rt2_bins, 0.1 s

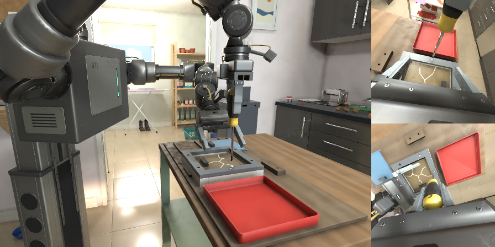R 530 -90 1124, 0 0 -100, 27 -96 0, 32. L 513 -50 1006, 32 -72 -62, -91 -41 1, 110. Base. Camera 474 -670 1216, -12 97 -23, 99 12 0

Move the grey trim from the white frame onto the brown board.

0 127 128 127 128 128 127 254 130 123 128 128 128 128 1 128 128 128
